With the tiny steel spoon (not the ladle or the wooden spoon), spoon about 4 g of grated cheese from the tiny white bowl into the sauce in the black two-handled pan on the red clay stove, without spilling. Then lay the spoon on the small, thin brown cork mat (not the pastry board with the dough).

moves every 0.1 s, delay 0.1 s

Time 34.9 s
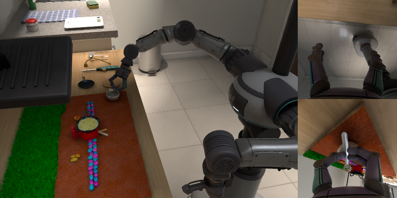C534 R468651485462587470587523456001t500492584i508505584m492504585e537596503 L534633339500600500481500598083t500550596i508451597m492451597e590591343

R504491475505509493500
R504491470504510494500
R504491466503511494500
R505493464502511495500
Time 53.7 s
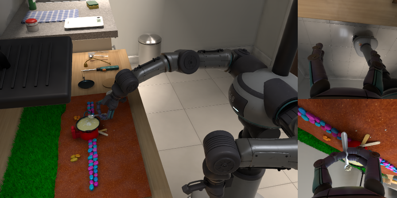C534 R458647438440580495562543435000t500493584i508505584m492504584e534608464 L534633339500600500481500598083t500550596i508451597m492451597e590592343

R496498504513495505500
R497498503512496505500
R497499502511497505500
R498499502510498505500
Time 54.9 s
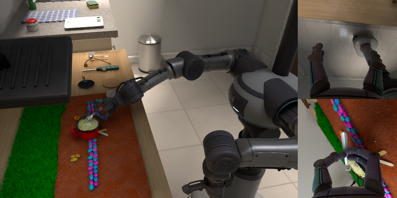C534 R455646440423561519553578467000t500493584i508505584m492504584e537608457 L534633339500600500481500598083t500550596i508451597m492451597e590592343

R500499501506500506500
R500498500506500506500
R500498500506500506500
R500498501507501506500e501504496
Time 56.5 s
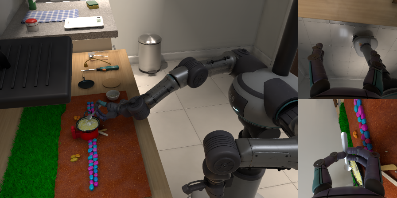C534 R455644441410531532529595488000t500493584i508505584m492504584e539611452 L534633339500600500481500598083t500550596i508451597m492451597e590592343

hold
hold
R502498502499500498500
R503496504497500495500t500501500e498486506
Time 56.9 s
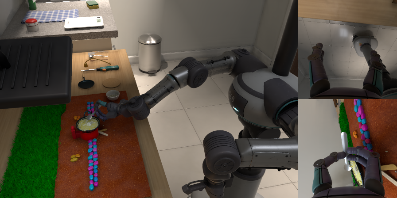C534 R455644441410531532529595488000t500493584i508505584m492504584e539610452 L534633339500600500481500598083t500550596i508451597m492451597e590592343

R506495507496499492500i500499500e497477512
R508493511496499488500
R511491517498501485500
R513491523502503482500
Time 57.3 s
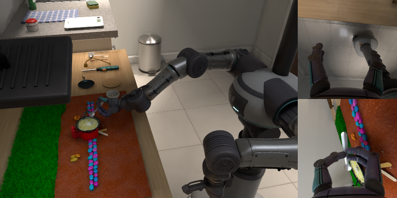C534 R458641445416545529542589484000t500493584i508505585m492504585e539599458 L534633339500600500481500598083t500550596i508451597m492451597e590592343

R515491530506505479500
R515492537510506477500
R514493540513507476500
R512494542514507475500
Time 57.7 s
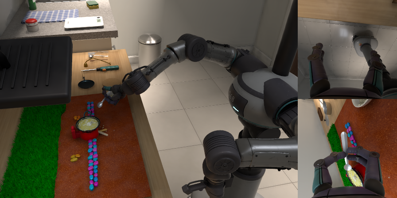C534 R464638459436565541567574488000t500493584i508505585m492504585e538593467 L534633339500600500481500598083t500550596i508451597m492451597e590592343

R509495542515507476500
R507497542515506477500
R505500538514506480500
R504502534512505484500
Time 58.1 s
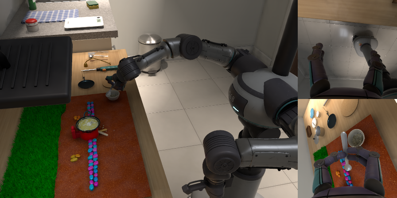C534 R469637477466572561587548493000t500493584i508505585m492504585e534599471 L534633339500600500481500598083t500550596i508451597m492451597e590592343

R503505528509503488500
R502506524507502492500
R501507520506502495500
R501507516504501496500
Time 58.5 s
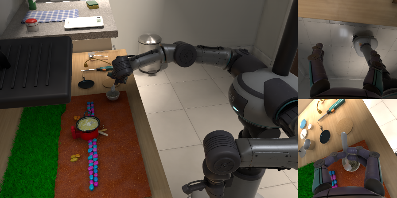C534 R470639489480568571594534494000t500493584i508505585m492504585e532605473 L534633339500600500481500598083t500550596i508451597m492451597e590592343

R501505512503501497500
R501503508502500498500
R500501504
hold
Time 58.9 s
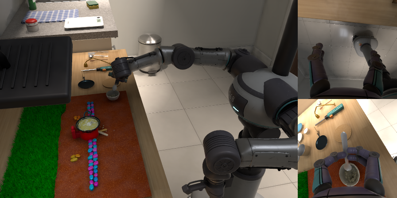C534 R470641493484566574595530494000t500493584i508505585m492504585e531607475 L534633339500600500481500598083t500550596i508451597m492451597e590592343

R500500500
hold
hold
R499501500502499501500
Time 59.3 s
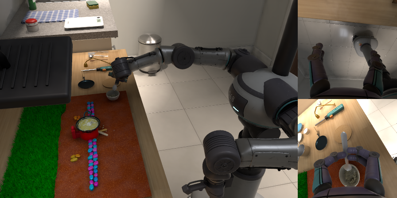C534 R470641493484566574595530494000t500493584i508505585m492504585e531607475 L534633339500600500481500598083t500550596i508451597m492451597e590592343

R498503499503498501500
R497505499505497501500
R496506499506497501500
R497506498507497502500
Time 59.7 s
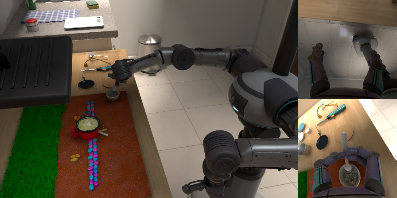C534 R469643493480561577595532499000t500493584i508505585m492504585e531609473 L534633339500600500481500598083t500550596i508451597m492451597e590592343

R498506497507497502500
R499505498506498501500
R499505498504499501500
R499505498500500500500
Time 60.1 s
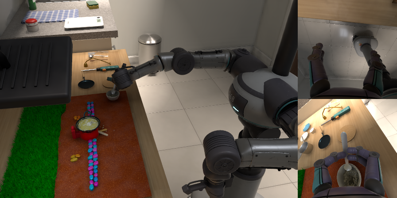C534 R468645492476554581594533505000t500493584i508505585m492504585e531612471 L534633339500600500481500598083t500550596i508451597m492451597e590592343

R499506498495500499500
R499506500491500499500
R499506500487500498500
R499505500484499497500
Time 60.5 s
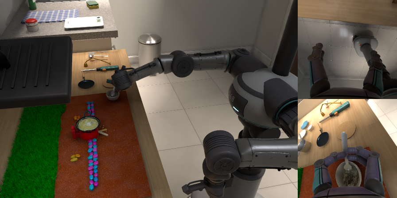C534 R468648492477561576595533502000t500493584i508505585m492504585e531612473 L534633339500600500481500598083t500550596i508451597m492451597e590592343

R499505500483499497500
R499505499484499498500
R499504498486499498500
R499503497489499498500
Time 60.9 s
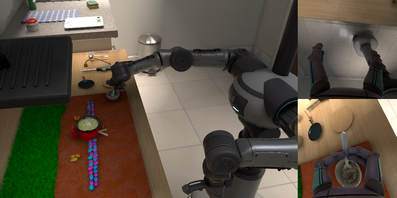C534 R467651491479578559596529496000t500493584i508504585m492504585e530610477 L534633339500600500481500598083t500550596i508451597m492451597e590592343

R500502497492500499500
R500500497492500500500
R500499498491500499500
R500500500488500499500
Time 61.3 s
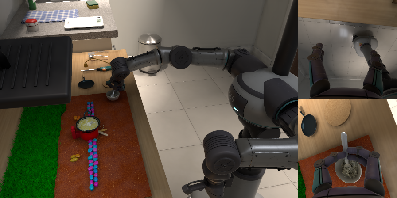C534 R467651489479585548596527493000t500493584i508504585m492504585e530609480 L534633339500600500481500598083t500550596i508451597m492451597e590592343

R500501501485500499500
R500501501482501499500
R501501502481502499500
R502500503481502499500
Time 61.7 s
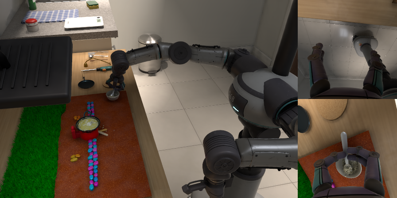C534 R467652489481594527596523486000t500493584i508504585m492504585e530608486 L534633339500600500481500598083t500550596i508451597m492451597e590592343

R503499503481503499500
R503499503482504499500
R503499503483504499500
R503499503486504499500
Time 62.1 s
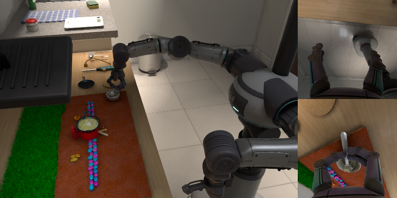C534 R468652490483598501596517476000t500493584i508504585m492504585e531607493 L534633339500600500481500598083t500550596i508451597m492451597e590592343

R502499502490503499500
R501499501494501499500
hold
R501500500
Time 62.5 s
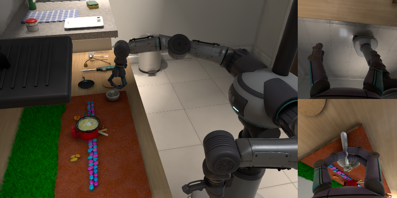C534 R469652491484598489595512471000t500493584i508504585m492504585e531608495 L534633339500600500481500598083t500550596i508451597m492451597e590592343

hold
hold
R500500500498502500500
R501500499495503500500
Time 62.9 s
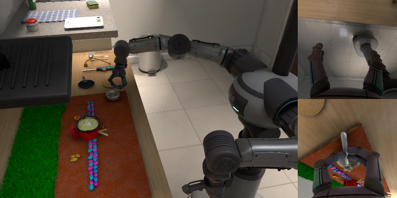C534 R469652491484598488595512471000t500493584i508504585m492504585e531608496 L534633339500600500481500598083t500550596i508451597m492451597e590592343

R501499499492505500500
R501499498489507499500
R501499497487508499500
R501500497486508499500
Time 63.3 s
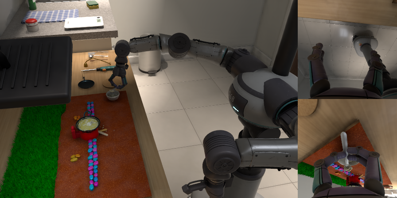C534 R469652490483596477592507461000t500493584i508504585m492504585e532608499 L534633339500600500481500598083t500550596i508451597m492451597e590592343

R501500497487508498500
R501501497487507498500
R501501497488507498500
R501500497489506498500
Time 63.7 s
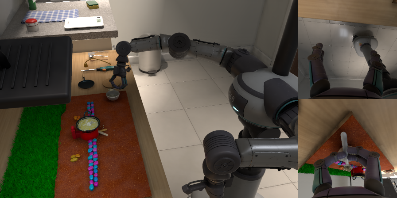C534 R469652488481590460587496451000t500493584i508504585m492504585e533609503 L534633339500600500481500598083t500550596i508451597m492451597e590592343

R501500498492504498500
R501500498494503499500
hold
hold
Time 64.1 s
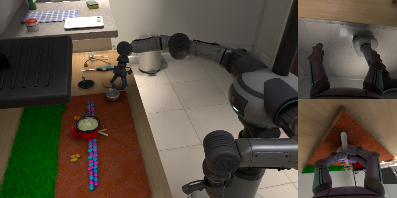C534 R470652487481585452584489446000t500493584i508504585m492504585e533610504 L534633339500600500481500598083t500550596i508451597m492451597e590592343

hold
hold
hold
R501498498501501500500
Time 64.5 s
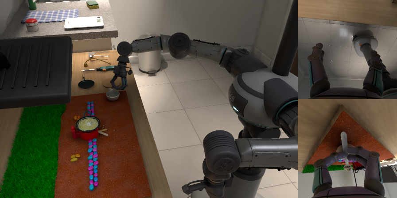C534 R470652487481585452584489446000t500493584i508504585m492504585e533610504 L534633339500600500481500598083t500550596i508451597m492451597e590592343

R502497494503502500500
R503495489505504500500
R504493484506505499500
R505492478507508499500e503482497
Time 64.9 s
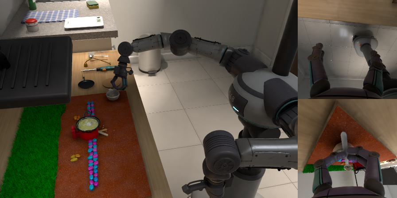C534 R470650483479588457581491442000t500493584i508504585m492504585e535604505 L534633339500600500481500598083t500550596i508451597m492451597e590592343

R506492471507510499500
R506492465506512499500
R506493461506513499500
R505494459505514500500
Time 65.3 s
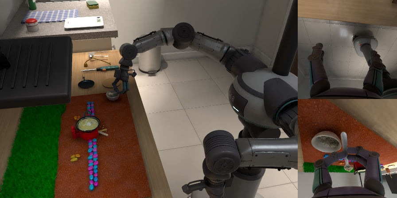C534 R473647470475592469571496430000t500493584i508504585m492504585e535596498 L534633339500600500481500598083t500550596i508451597m492451597e590591343

R503495459504514500500
R501496461503512499500
R500497462502511499500
R499499466501509500500
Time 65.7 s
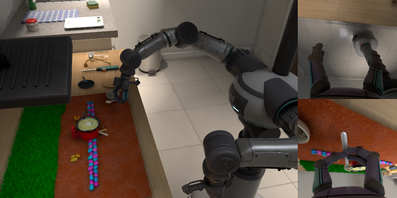C534 R473645453471594480556500417000t500493584i508504585m492504585e535593483 L534633339500600500481500598083t500550596i508451597m492451597e590591343

R497500470501508501500
R494500475501506502500
R492501479500505502500
R491502483499504504500
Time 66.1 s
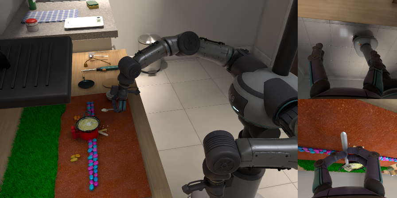C534 R471646441467593485547502412000t500493584i508504585m492504585e534599472 L534633339500600500481500598083t500550596i508451597m492451597e590591343

R489503486499502505500
R488503490500501507500
R488503493500500508500
R489503495500499508500
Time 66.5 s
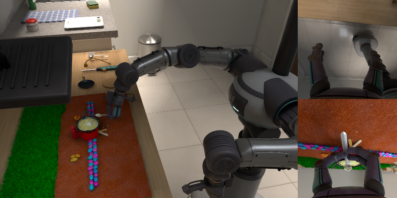C534 R466647435459590486544506410000t500493584i508504585m492504585e534605466 L534633339500600500481500598083t500550596i508451597m492451597e590591343

R490503497500498507500
R492502498500498506500
R495501499500498504500
R498500500500499502500
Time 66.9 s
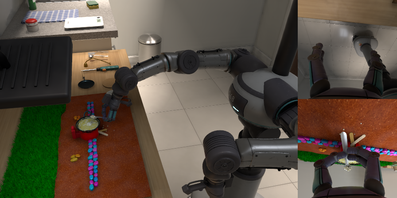C534 R462648434451586484545510411000t500493584i508504585m492504585e533608465 L534633339500600500481500598083t500550596i508451597m492451597e590591343

hold
hold
hold
hold
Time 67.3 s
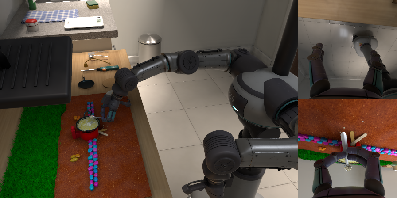C534 R462648434450585484546510412000t500493584i508504585m492504585e533608465 L534633339500600500481500598083t500550596i508451597m492451597e590591343

R499500501502498502500
R498500502505496503500
R497499504508494505500
R496499504510492507500
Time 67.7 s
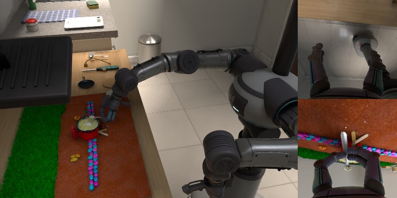C534 R461648435448584486549516414000t500493584i508504585m492504585e533608465 L534633339500600500481500598083t500550596i508451597m492451597e590591343

R495498505511491507500
R495498505512491507500
R495499506513491507500
R495499506513492507500
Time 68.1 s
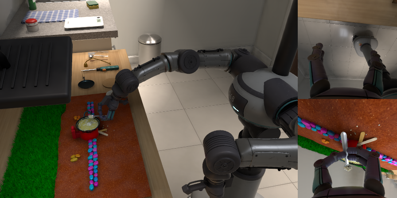C534 R459647437441580493557536426000t500493584i508504585m492504585e534606464 L534633339500600500481500598083t500550596i508451597m492451597e590591343

R495499505514493506500
R496499505514494505500
R496499505513495505500
R496499504513495505500
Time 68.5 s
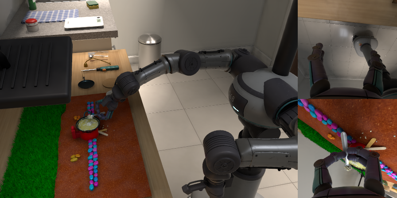C534 R457647440435576503560554441000t500493584i508504585m492504585e534608463 L534633339500600500481500598083t500550596i508451597m492451597e590591343

R497499503512497505500
R498498502510498506500
R499498502508498506500
R499498501508499505500
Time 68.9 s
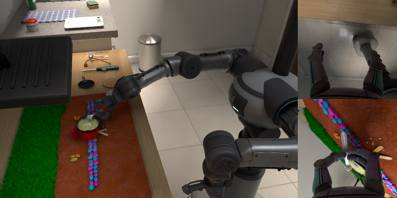C534 R455646441428569512558568454000t500493584i508504585m492504585e535608460 L534633339500600500481500598083t500550596i508451597m492451597e590591343

R499499501508499505500
R500499501508499505500
R500498501508500506500
R500498500507500506500
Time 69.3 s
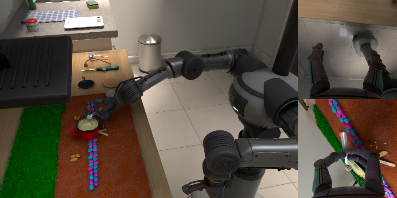C534 R455646441423562519553577464000t500493584i508504585m492504585e536608458 L534633339500600500481500598083t500550596i508451597m492451597e590591343

R500499500506500506500
R500498501506500506500
R500498501507500506500
R500498500507500505500
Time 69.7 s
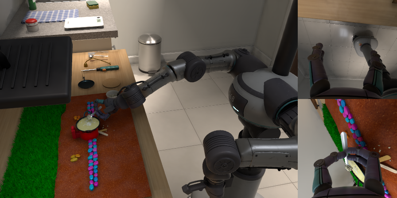C534 R455645442418552524546584472000t500493584i508504585m492504585e538608455 L534633339500600500481500598083t500550596i508451597m492451597e590591343

R500499500506500506500
R499499501506500507500e502503498
R500499500506500508500
R500498500506500508500e500503500
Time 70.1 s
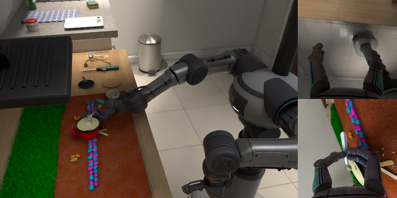C534 R454645442414542529537591480000t500493584i508504585m492504585e539610453 L534633339500600500481500598083t500550596i508451597m492451597e590591343

R500498500506499508500
R499499501506500509500
R500499501507500510500e500508497
R500499500508500511500
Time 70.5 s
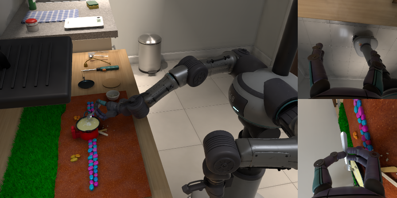C534 R454644442409527532525596490000t500493584i508504585m492504585e539612452 L534633339500600500481500598083t500550596i508451597m492451597e590591343

R500499500507501512500e499514501
R500499500507501512500
R500499501506500510500
R501499500504500507500
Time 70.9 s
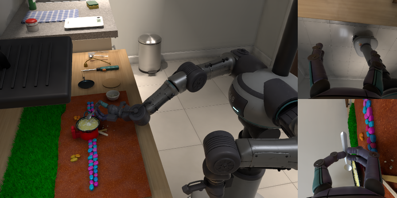C534 R454643442407508535509600500000t500493584i508504585m492504585e539618452 L534633339500600500481500598083t500550596i508451597m492451597e590592343

R501499500502500504500
hold
hold
hold
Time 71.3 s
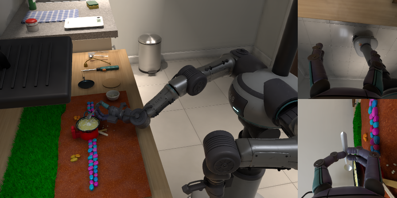C534 R454643442406502535504600503000t500493584i508504585m492504585e539619452 L534633339500600500481500598083t500550596i508451597m492451597e590592343

R501499501498500495500e497489505 Le500499500
R502498503494500490500
R505496505491499484500e495466513
R508495506489499479500e497461517
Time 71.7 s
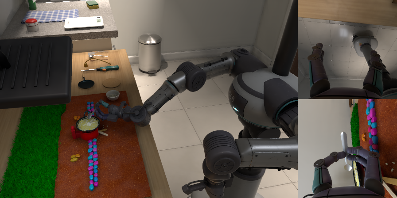C534 R455643443407514534514599497000t500493584i508504585m492504585e537610455 L534633339500600500481500598083t500550596i508451597m492451597e590591343

R510493511491500476500e499462522
R511492518495501474500
R513491527502502474500
R514491535508503475500
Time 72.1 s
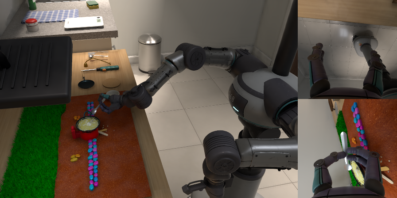C534 R459640449419549532548587487000t500493584i508505585m492504585e537596465 L534633339500600500481500598083t500550596i508451597m492451597e590591343

R513492541513503475500
R511493543515503475500
R508494544517503475500
R506496544518503476500
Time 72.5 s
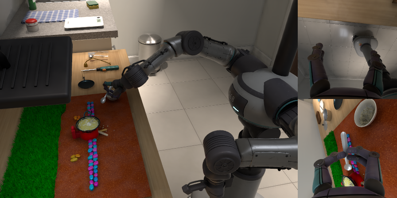C534 R465637467443568546576565498000t500493584i508505585m492504585e536593474 L534633339500600500481500598083t500550596i508451597m492451597e590591343

R504499541517502478500
R502501537516502481500
R501503530514502485500
R501505524511502489500
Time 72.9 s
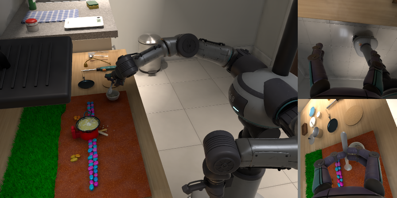C534 R467637484466569564592538508000t500493584i508505585m492504585e533600475 L534633339500600500481500598083t500550596i508451597m492451597e590591343

R500506519509502492500
R500506516508501494500
R500505512506501496500
R500503509504501497500
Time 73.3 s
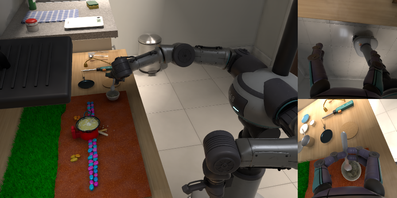C534 R467640492476564573596526510000t500493584i508504585m492504585e531607475 L534633339500600500481500598083t500550596i508451597m492451597e590591343

hold
hold
hold
R501501500501500500500
